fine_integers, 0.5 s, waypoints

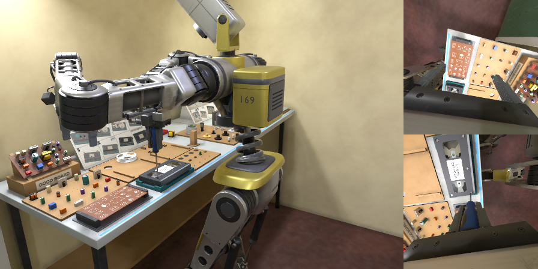R 242 147 967, 0 0 -100, -100 -9 0, 25. L 324 375 1041, 0 0 -100, 100 0 0, 110. Base. Camera -421 881 1304, 52 -80 -30, -84 -54 -2
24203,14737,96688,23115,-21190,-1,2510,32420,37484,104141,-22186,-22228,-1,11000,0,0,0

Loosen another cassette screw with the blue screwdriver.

24179,14748,96915,8960,-30071,-40,25,32410,37467,104171,-22190,-22231,-7,11000,2,-3,0
